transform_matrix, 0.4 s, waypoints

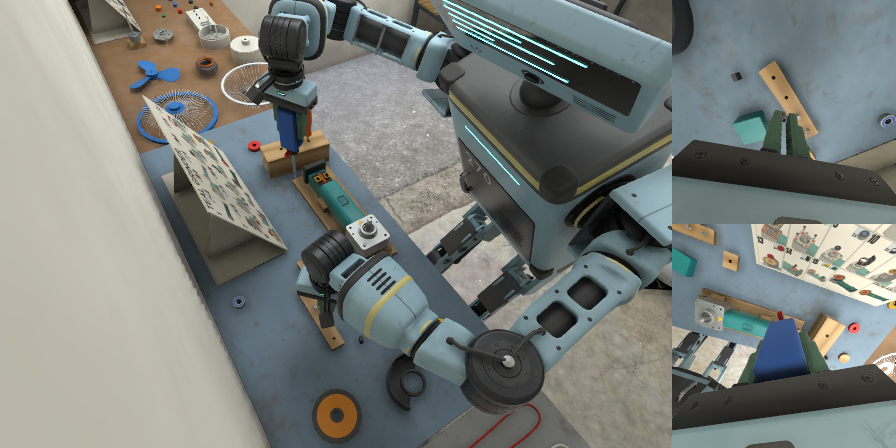R 469 -280 278, 0 0 -100, 64 -77 0, 42. L 521 61 79, 0 0 -100, 80 -60 0, 8. Base. Camera 662 385 861, -25 -54 -81, -92 39 3
right matrix: 0.766 0.643 0.000 0.469 0.643 -0.766 0.000 -0.280 0.000 0.000 -1.000 0.278; gripper: 0.042
left matrix: 0.598 0.801 0.000 0.521 0.801 -0.598 -0.003 0.061 -0.002 0.002 -1.000 0.079; gripper: 0.008
base: 0.000 0.000 0.000

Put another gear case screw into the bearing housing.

right matrix: 0.766 0.643 0.000 0.469 0.643 -0.766 0.000 -0.279 0.000 0.001 -1.000 0.279; gripper: 0.032
left matrix: 0.598 0.801 -0.001 0.474 0.801 -0.598 -0.002 0.034 -0.002 0.000 -1.000 0.116; gripper: 0.006
